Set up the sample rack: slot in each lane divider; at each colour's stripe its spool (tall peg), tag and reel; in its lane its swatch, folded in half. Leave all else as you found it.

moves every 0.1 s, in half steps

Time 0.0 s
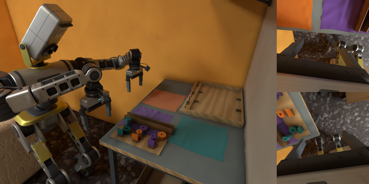C526 R457609395500600500439500420110e394569363 L494616495500600500440500420110e464592553

hold
R509490516498498498500 L512484502498498496500e500488504
R522474541496494494500 L532458509492496490500e500474504
R530462559496490492500 L545438514491494486500e502474502
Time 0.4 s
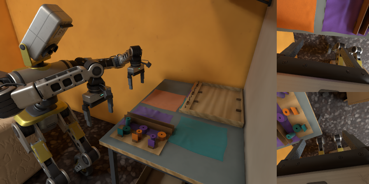C526 R460606401503600499442500419110e396567366 L498610496505600497441500419110e464589553

R529460563494490492500 L550430512489494484500e506476496
R532460561494490492500 L550430510491494484500e510474494
R534456561494490490500 L550430510491494484500e510474492
R535458563496490490500 L550430512489494484500
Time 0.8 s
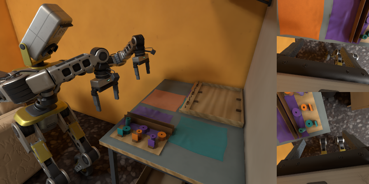C526 R467596414509599495448501414110e403561377 L509595499517598490445501417110e465584552

R533460563496490490500 L549434514489494484500
R531462563494490492500 L549434516491494484500
R531462563494490492500 L550432512491494484500
R532460561496490490500 L550432512491494484500
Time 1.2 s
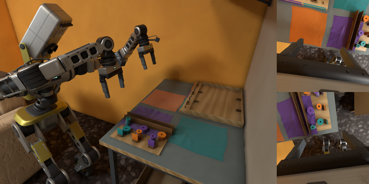C526 R474588428516598492455501411110e408555391 L520580502528594484449500414110e468580549

R532456557496490490500 L547432514491494484500e507470486
R530458553494490492500 L545430514489494484500e509468484
R519474535496494494500 L545430514489494484500e513472477
L534450509492496488500
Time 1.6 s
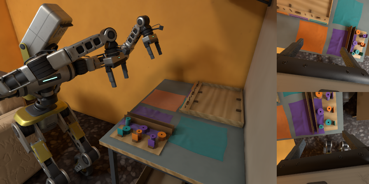C526 R479581437521597491460500408110e409551406 L529566505539589478452499412110e471574544

L514476503
L504494500
R500500502
L500500500500500498460
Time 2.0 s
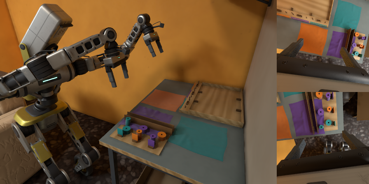C526 R479581437522597491460501408110e409551405 L530564505541589478453500412110e471572543

L491514514500492504460
L480534537500480510460e476510537
L474548555501474516460e466512549
L472550561501472518460e464512549
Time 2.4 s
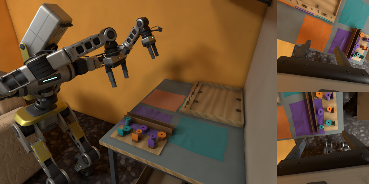C526 R479581437522597491460501408110e409551405 L526572514536592484466497406067e467574549

L472550561501470518500
L471552563501470516500
L476542551501478514500
L487524529500486508500
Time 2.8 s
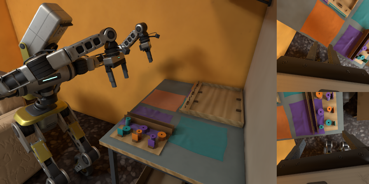C526 R479581437522597491460501408110e409551405 L521581525529595490485495401030e459577558

L493514516500492506500
L493514514500494504500
L491514514500494504500
L491512514500494504500
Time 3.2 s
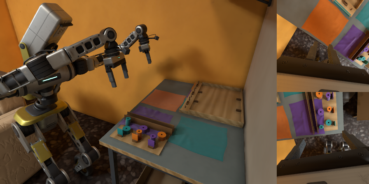C526 R479581437522597491460501408110e409551405 L519584528527596492490494401030e457577560

L493510514502494504500
L493510514502494504500
L491510516502492504500
L483524529500484508500
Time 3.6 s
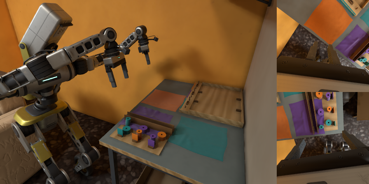C526 R479581437522597491460501408110e409551405 L517587531524597494496495400030e455578562

L474540547499476514500
Re500500502 L468550559501472516500e451492532
L466552561501472516500
L464552561501472516500
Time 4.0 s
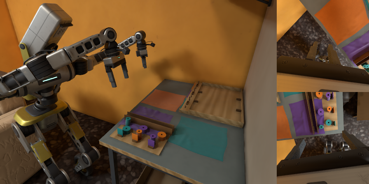C526 R479581437522597491460501408110e409551405 L510597544513599498517496402030e445576568

L466550561499472516500e447474524
L468550561501470518500e451464518
L466550559501470518500
L460562544500472512500
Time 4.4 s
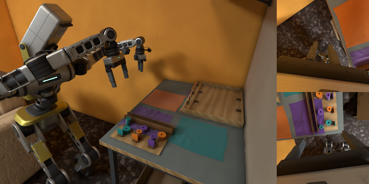C526 R479581437522597491460501408110e409551405 L503609556501600500539500408030e435571572

L453574528500472504500
L445578520500472500500
L441578522500472500500
L443578520500472500500
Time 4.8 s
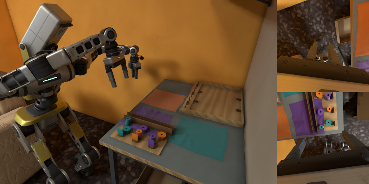C526 R479581437522597491460501408110e409551405 L491626561500600500557500418030e422569576

L447578516500474500500
L449576516500474500500e456506506
L449576518500472500500
L447576518500472500500
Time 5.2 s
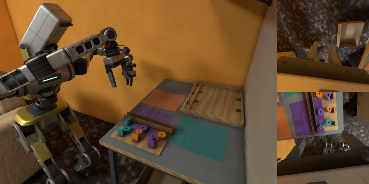C526 R479581437522597491460501408110e409551405 L480643565500600500573500431030e412569577

L443574520500472500500
L444570508500482500500
L448570492e476510501
L451574482e484514501
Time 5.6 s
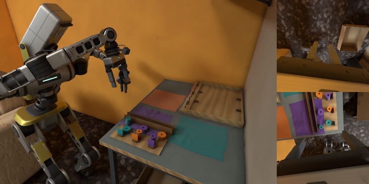C526 R479581437522597491460501409110e409551405 L468658565500600500580500439030e406570577

L449578480e492514502
L445580482500500500500e494512502
L443578482e496514502
L459552486
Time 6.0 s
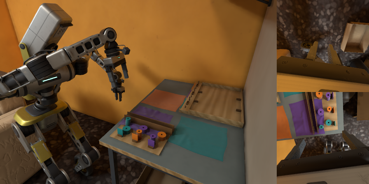C526 R479581437522597491460501408110e409551405 L456675561500600500580500439030e404573577

hold
L498502500
hold
hold
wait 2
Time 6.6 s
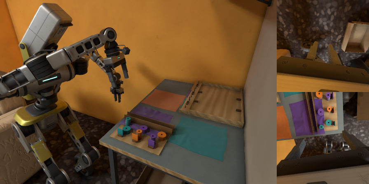C526 R479581437522597491460501408110e409551405 L456676561500600500580500439030e404573577

L502498500502502500500
L506496504504506500500
L510494506506510500500
L514492509508514500500e522488499
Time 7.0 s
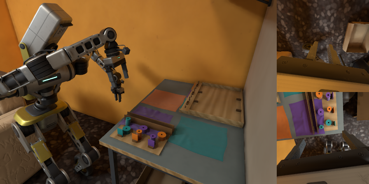C526 R479581437522597491460501408110e409551405 L457675562500600504576502435030e405573577

L520490509510518500500e530482497
L526488509512522500500e534482497
L530486507514528501500e540482496
L534486503516532503500e548480494
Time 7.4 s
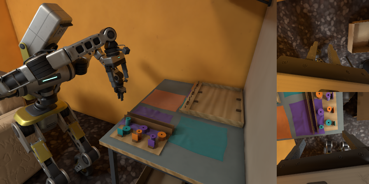C526 R479581437522597491460501408110e409551405 L463672563501599513563510423030e413569577

L538490498518536503500e556484490
L542492492518540503500e561486488
L543494484516544505500e563490485
L545500474516546505500e567496481
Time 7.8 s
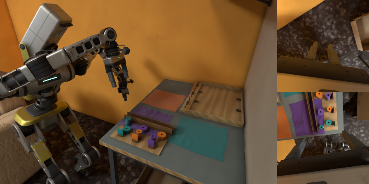C526 R479581437522597491460501408110e409551405 L472671561504597525536522409030e426566574

L542510462516550505500e571504479
L538516451514552507500e573510477
L532524441510552508500e571518473
L525534429508554508500e569530471
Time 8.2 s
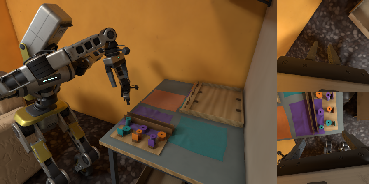C526 R479581437522597491460501409110e409551405 L480675550510595531498531405030e441568569

L513544418504554508500e563542471
L502550410500552510500e557550470
L486556405498550510500e547562470
L472558401494548510500
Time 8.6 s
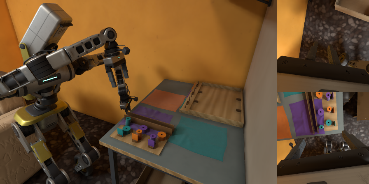C526 R479581437522597491460501408110e409551405 L479686530514596526460529413030e454579563

L460562398490544510500
L448560400488540510500e513584479
L438558403486536509500e497590486
L420558403484532511500e480600489
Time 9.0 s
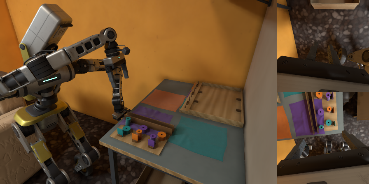C526 R479581437522597491460501408110e409551405 L467699509512598512435517426030e457596558

L419550413482524509500e468594493
L427540427482516507500e456582496
L424534439484512507500e442578500
L430528451488506506500e430572503
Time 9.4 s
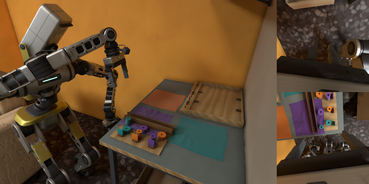C526 R479581437522597491460501408110e409551406 L451707494508600499426505433030e448615557

L435524465490500504500e422564507
L441522482492494502500e414552511
L446518498496492502500e407540512
L451516512500488502500e403528512
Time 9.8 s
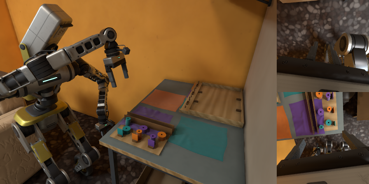C526 R479581437522597491460501408110e409551406 L439712491506600495429501429030e430627558

L455514524502486500500e400518510
L459510534506486500500e398510510
L460506540508486500500e400502506
L460504546510486500500e402494504
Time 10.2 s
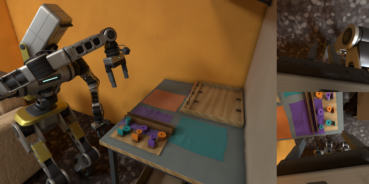C526 R479581437522597491460501408110e409551405 L430714498505600500438504422030e408629560

L460500548510486500500e404488500
L462496549510488502500e408482496
L466492547510490502500e416478493
L468490545510490500500e424478491
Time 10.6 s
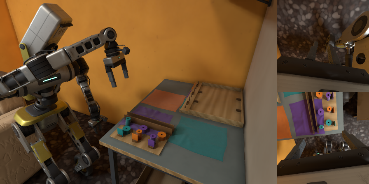C526 R479581437522597491460501408110e409551405 L422712509504600508444508417030e389625560

L472488541510492500500e434478489
L476488537508494502500e442478490
L481490533506494502500e452480488
L483492529506494500500e460482490
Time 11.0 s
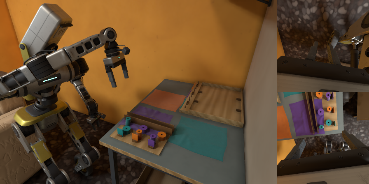C526 R479581437522597491460501408110e409551405 L417710517502599513449512415030e376621557

L485490523506496500500e468486491
L489492518506498500500e476490493
L494496512e486494495
L496498506e494496498
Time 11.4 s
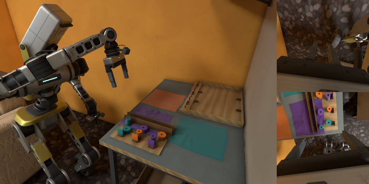C526 R479581437522597491460501408110e409551406 L415709520502599516450515415030e371618556

hold
L500500500
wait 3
R500502502502500500500
R500502506506502500500
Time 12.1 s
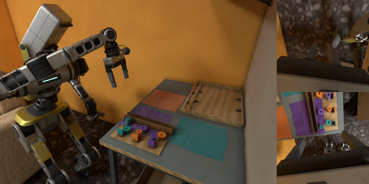C526 R479581438522597492460502409110e409551405 L415709520502599516450515415030e371618556

R500502510512502500500
R499502514518504499500
R499502518522506499500e497500478
R497500524528508501500e495498478
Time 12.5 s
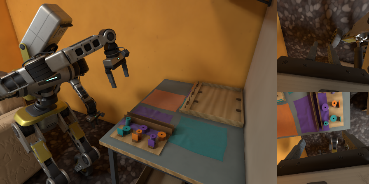C526 R478582441522597505456514411110e409552402 L415709520502599516450515415030e371618556

R497498528532510501500e495502474
R495496532538512502500e495508468
R493488536544514504500e493510464
R488482538548516508500e494510462
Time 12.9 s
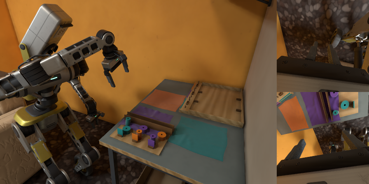C526 R477580448521593531447538424110e408553396 L415709520502599516450515415030e371618556

R486474537554518510500e492512458
R484468537557522514500e488514453
R481458533561524520500e486516451
R479444529565524525500e484518449
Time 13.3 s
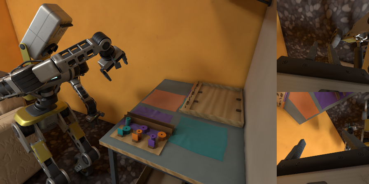C526 R473572456519574565431557455110e406556386 L415709520502599516450515415030e371618556

R479434521571526531500e480522447
R477424513573528537500e478524445
R478416501574528545500e474526445
R479410487578526551500e470528445
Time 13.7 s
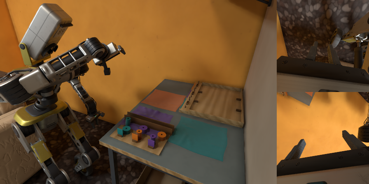C526 R468555458519536591410544501110e401560375 L415709520502599516450515415030e371618556

R483408469580524557500e466532445
R488408451582522563500e462532444
R493410436583520571500e458534444
R499420420585518577500e454536446
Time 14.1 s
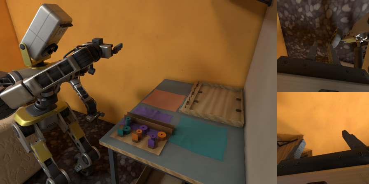C526 R466535446529489595405485527110e393567363 L415709520502599516450515415030e371618556

R504436406587514582500e450536450
R510454394587510586500e446538452
R513474386589506588500e444538456
R513498382590504590500e440536460
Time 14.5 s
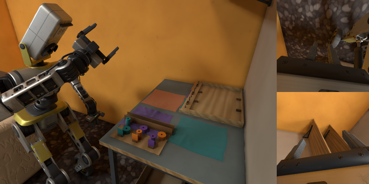C526 R469527423554460574440420501110e381574352 L415709520502599516450515415030e371617556

R515528384590502592500e435536463
R511548388592500594500
R504574396592500596500
R494598402590502596500
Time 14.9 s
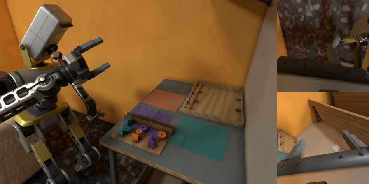C526 R470540399582468547502419441110e366581344 L415709520502599516450515415030e371618556

R478618409588506596500
R458634410586516596500e403518482
R434636405576526593500e398512490
R416622401561532585500
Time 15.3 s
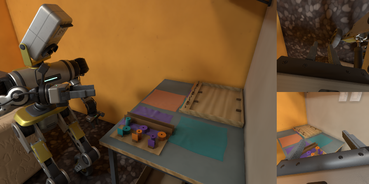C526 R459568379596510526527481406110e345585340 L415709520502599516450515415030e371618556

R402598394543540570500
R392576388528544559500
R383556383516546551500
R374542387510548544500
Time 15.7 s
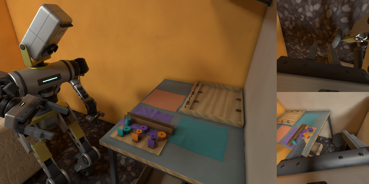C526 R435584355588547500497507400110e322582343 L415709520502599516450515415030e371618556

R368532395508548538500
R362526408509548536500
R357522424511546534500
R356520440511544532500
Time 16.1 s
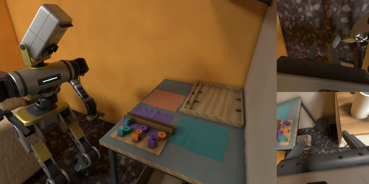C526 R405590337568569478461509408110e303579351 L415709520502599516450515415030e371618556

R356516454511544528500
R361514470513542527500
R367514483513538525500
R374514493513536523500e452506548
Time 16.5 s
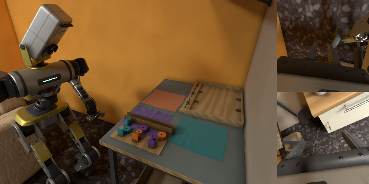C526 R375594332545583468434507425110e288578363 L415709520502599516450515415030e371618556

R382512501513534521500
R392508510513532519500
R399508516513528519500e468506543
R411508518513526517500e474508539
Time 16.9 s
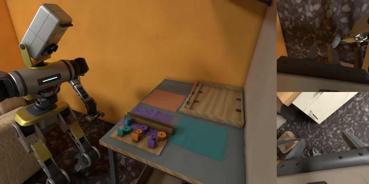C526 R352596335526592469418504443110e280580374 L415709520502599516450515415030e371618556

R423506519512524512500e478508537
R433504519510520510500e481506533
R441504520510516510500e485506529
R451504518508514508500e487504525
